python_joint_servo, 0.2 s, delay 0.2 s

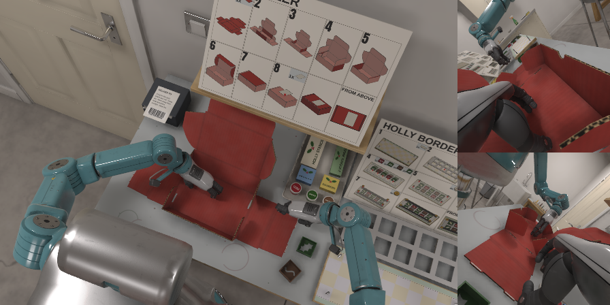R joints 50 54 -59 87 115 -64 -79, 437 -220 912, -1 22 -97, -2 97 22, 24, tips 16 19 107, 16 74 108, 6 44 73. L joints 42 31 -55 101 67 -66 -35, 407 59 877, 0 -1 -100, -9 100 -1, 58, tips 14 -11 125, 21 -84 125, 5 -84 125. Torso joints 361. Base. Camera 24 -215 2281, 35 17 -92, 44 -90 0
right.servo_j([0.877, 0.939, -1.035, 1.516, 2.009, -1.122, -1.377])
right.gripper.move(0.024)
right.move_thumb(0.016, 0.019, 0.107)
right.move_index(0.016, 0.074, 0.108)
right.move_middle(0.006, 0.044, 0.073)
left.servo_j([0.730, 0.535, -0.961, 1.757, 1.178, -1.157, -0.612])
left.gripper.move(0.058)
left.move_thumb(0.014, -0.011, 0.125)
left.move_index(0.021, -0.084, 0.125)
left.move_middle(0.005, -0.084, 0.125)
torso.move(0.361)
base.move(0.000, 0.000, 0.000)

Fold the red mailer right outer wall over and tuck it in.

right.servo_j([0.879, 0.937, -1.035, 1.512, 2.009, -1.124, -1.377])
right.gripper.move(0.027)
right.move_thumb(0.016, 0.017, 0.107)
right.move_index(0.016, 0.076, 0.108)
right.move_middle(0.006, 0.043, 0.075)
left.servo_j([0.716, 0.536, -0.961, 1.737, 1.188, -1.140, -0.639])
left.gripper.move(0.057)
left.move_thumb(0.015, -0.012, 0.125)
left.move_middle(0.004, -0.085, 0.125)
